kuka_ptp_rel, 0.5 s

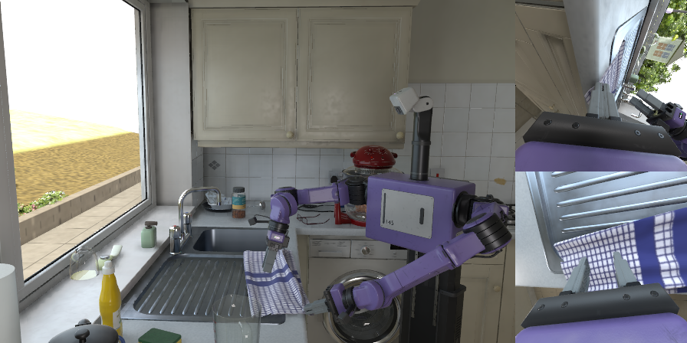R joints 78 50 107 100 -77 -108 -58, 582 -234 104, 30 -5 -95, -63 -76 -16, 45. L joints 97 25 50 89 -114 16 -69, 581 -46 25, 36 -84 -41, 16 -37 91, 2. Torso joints 778. Camera 1502 753 634, -66 -74 -15, -75 66 0

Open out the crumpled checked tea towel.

R: PTP_REL {A1 2.41, A2 -26.28, A3 -3.92, A4 -34.62, A5 -7.39, A6 0.39, A7 -7.70}
R: GRIP(48.3)
L: PTP_REL {A1 -0.24, A2 0.39, A3 0.13, A4 0.30, A5 0.09, A6 -0.09, A7 -0.49}
L: GRIP(0.0)
SET_torso({t1 1.4})
